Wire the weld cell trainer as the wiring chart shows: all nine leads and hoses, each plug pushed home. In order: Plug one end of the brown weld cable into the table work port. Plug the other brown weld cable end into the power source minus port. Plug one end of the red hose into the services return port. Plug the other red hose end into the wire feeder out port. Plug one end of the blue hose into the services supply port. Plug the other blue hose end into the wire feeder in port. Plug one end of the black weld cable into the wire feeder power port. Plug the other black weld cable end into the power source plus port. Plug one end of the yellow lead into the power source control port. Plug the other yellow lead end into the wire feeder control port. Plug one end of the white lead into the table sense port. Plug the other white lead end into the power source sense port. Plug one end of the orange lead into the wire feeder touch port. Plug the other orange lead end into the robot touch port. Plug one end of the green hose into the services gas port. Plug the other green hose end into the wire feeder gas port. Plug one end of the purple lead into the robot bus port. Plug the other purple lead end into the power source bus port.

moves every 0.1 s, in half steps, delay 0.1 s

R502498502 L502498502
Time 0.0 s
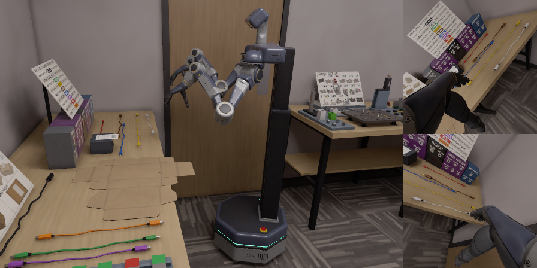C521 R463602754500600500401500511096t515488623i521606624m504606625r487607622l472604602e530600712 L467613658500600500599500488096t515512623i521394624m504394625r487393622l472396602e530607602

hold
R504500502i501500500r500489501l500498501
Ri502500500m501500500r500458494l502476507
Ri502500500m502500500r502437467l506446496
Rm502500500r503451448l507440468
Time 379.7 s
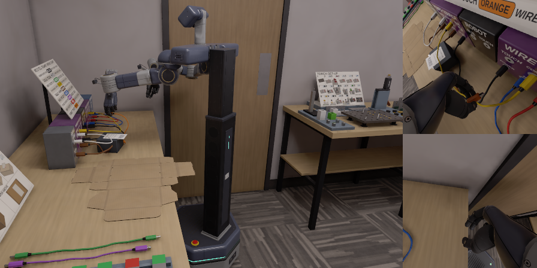C521 R407625765473592472520534592024t514527625i524566625m507566625r490540566l479539560e484586788 L359638694496591541498459591010t515469624i523443625m506443625r490457556l478458551e386577627

L498504496503492501500
hold
L502500499500500500500
hold
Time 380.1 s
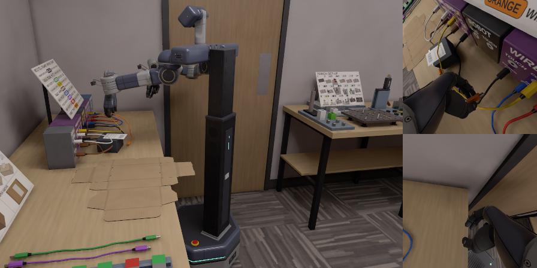C521 R407625765473592472520534592024t514527625i524566625m507566625r490540566l479539560e484586788 L358639694493591542493458590010t515469624i523443625m506443625r490457556l478458551e386579626

hold
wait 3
L503496501
hold
hold
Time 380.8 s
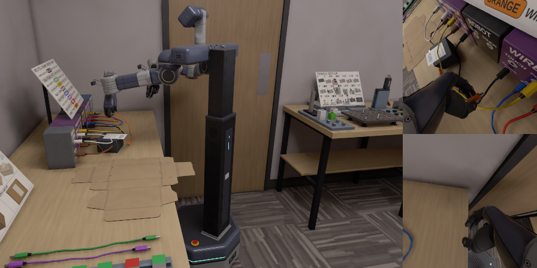C521 R407625765473592472520534592024t514527625i524566625m507566625r490540566l479539560e484586788 L358639694493591542493458590010t515469624i523443625m506443625r490457556l478458551e386579626

hold
L489500494501496502500m499507497
L473500490501494502500
L458500486501492502500e497490508
L449500484499490503500
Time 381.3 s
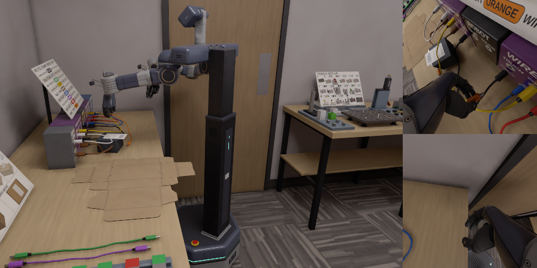C521 R407625766473592472520534592024t514527625i524566625m507566625r490540566l479539560e484586788 L355639693492590542491458590010t515468624i523443625m506442625r490457556l478458551e386579626

L443500482499488503500
L446500483500488504500
L456500485500490504500
L469498490499494503500
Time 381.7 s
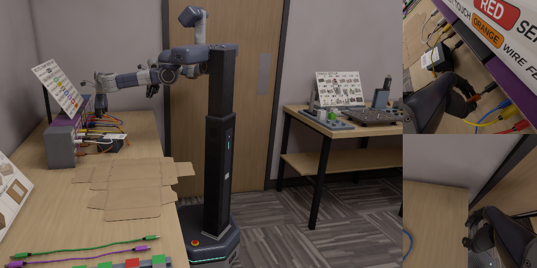C521 R407626766473592472520534592024t514527625i524566625m507566625r490540566l479539560e484586788 L342640690487590540484458589010t515468624i523443625m506442625r490457556l478458551e385577629

L484498494
L496498497501498502500
hold
hold
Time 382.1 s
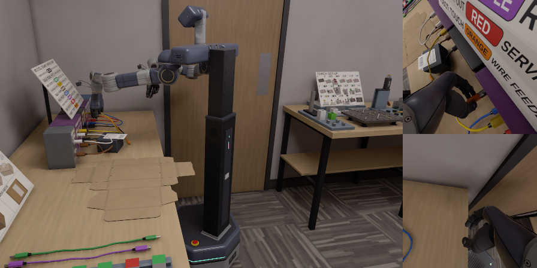C521 R407625766473592472520534592024t514527625i524566625m507566625r490540566l479539560e484586788 L337640689484590540482458589010t515468624i523443625m506442625r490457556l478458551e385577630

L491498500501494497500
L480496500501490493500
L482496499
L490498498
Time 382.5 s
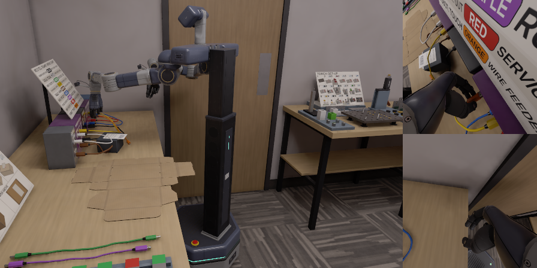C521 R407625765473592472520534592024t514527625i524566625m507566625r490540566l479539560e484586788 L335640689485590540477458588010t515468624i523443625m506442625r490457556l478458551e385577633

L494498496
L496498495
hold
hold
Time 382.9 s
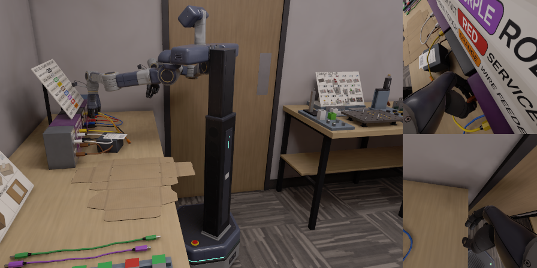C521 R407625765473592472520534592024t514527625i524566625m507566625r490540566l479539560e484586788 L333640688485591540476458587010t515468624i523443625m506442625r490457556l478458551e385576634

hold
L497498499
L495496498t504473490i497516493m500512495
L492494497t505470488i497517492m500513494
